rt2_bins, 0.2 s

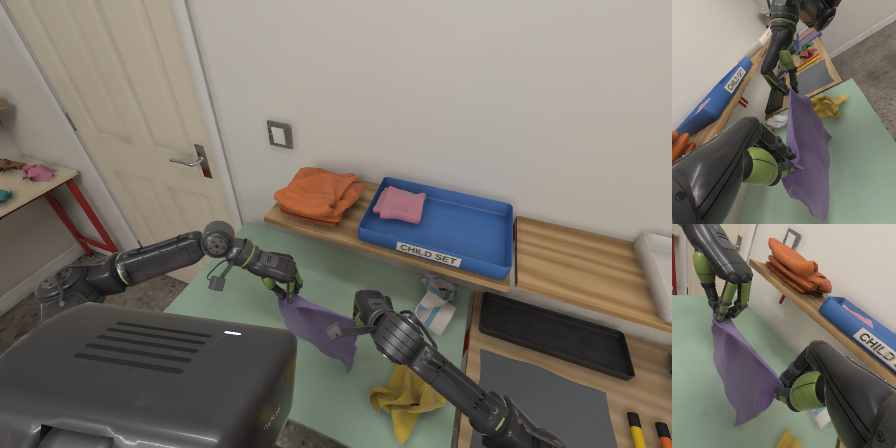R 425 -30 259, 9 23 -97, 89 41 18, 0, tips 14 37 125, 17 51 126, 4 47 125, -13 47 122, -28 49 109. L 429 150 258, 6 -16 -99, -33 93 -17, 0, tips 13 -39 125, 24 -51 126, 3 -52 126, -13 -47 122, -28 -49 109. Base. Camera 28 -136 923, 69 28 -67, 37 -93 0

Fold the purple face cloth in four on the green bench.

0 134 128 116 127 130 128 255 128 128 128 128 128 128 128 128 128 128 128 128 128 128 128 134 128 115 127 127 130 255 128 128 128 128 128 128 128 128 128 128 128 128 128 128 128 128 128 128
